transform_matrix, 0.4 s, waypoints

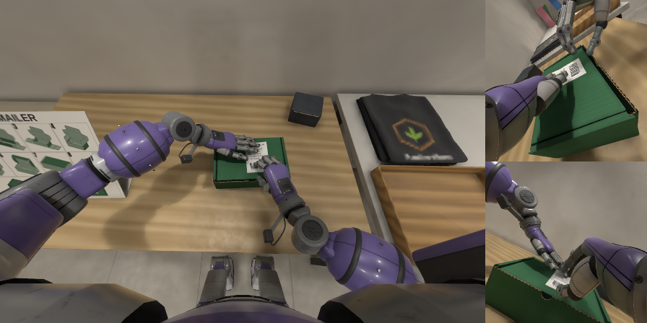R 326 -49 896, 57 36 -74, 76 11 64, 23, tips 15 26 124, 21 64 125, 4 64 125, -12 64 122. L 409 51 837, 3 -5 -100, -22 97 -6, 32, tips 55 -104 74, 27 -145 95, 5 -156 98, -18 -145 97. Base. Head 0 62. Camera 99 0 1387, 47 0 -88, 0 -100 0
right matrix: -0.308 0.759 0.574 0.326 0.928 0.106 0.357 -0.049 0.210 0.642 -0.737 0.896; gripper: 0.023; thumb: 0.015 0.026 0.124; index: 0.021 0.064 0.125; middle: 0.004 0.064 0.125; ring: -0.012 0.064 0.122
left matrix: -0.976 -0.215 0.028 0.409 -0.216 0.975 -0.054 0.051 -0.016 -0.058 -0.998 0.837; gripper: 0.032; thumb: 0.055 -0.104 0.074; index: 0.027 -0.145 0.095; middle: 0.005 -0.156 0.098; ring: -0.018 -0.145 0.097
base: 0.000 0.000 0.000
head: 0.001 1.082

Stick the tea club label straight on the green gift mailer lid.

right matrix: -0.309 0.759 0.573 0.297 0.928 0.107 0.358 -0.051 0.211 0.642 -0.737 0.896; gripper: 0.020; thumb: 0.015 0.028 0.124; ring: -0.012 0.065 0.122
left matrix: -0.977 -0.213 0.000 0.407 -0.213 0.977 -0.001 0.055 0.000 -0.001 -1.000 0.830; gripper: 0.017; thumb: 0.056 -0.104 0.074; index: 0.026 -0.144 0.097; middle: 0.001 -0.141 0.114; ring: -0.019 -0.141 0.102
